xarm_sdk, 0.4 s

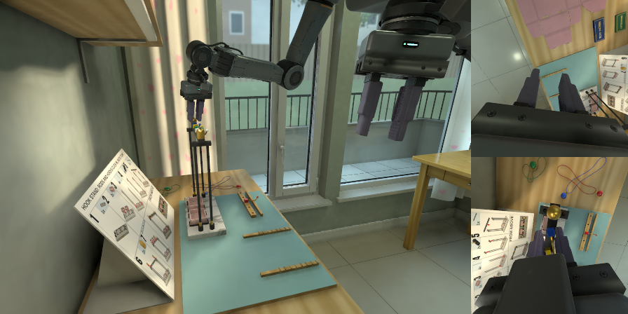R 497 -349 360, 8 -31 -95, -97 -23 -1, 21. L 343 245 404, 16 0 -99, 81 -57 13, 34. Base. Camera 654 490 472, -33 -90 -30, -94 35 -2
right.set_servo_cartesian([496.8, -349.4, 359.9, -179.5, -18.4, -77.1])
right.set_gripper_position(189)
left.set_servo_cartesian([342.6, 244.7, 404.0, 172.5, -5.4, 55.6])
left.set_gripper_position(305)
base.move(0.0, 0.0, 0.0)

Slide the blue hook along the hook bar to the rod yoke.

right.set_servo_cartesian([496.5, -349.2, 342.7, -178.9, -18.0, -80.3])
left.set_servo_cartesian([342.3, 244.7, 404.0, 172.5, -5.4, 55.6])
base.move(0.0, 0.1, 0.0)
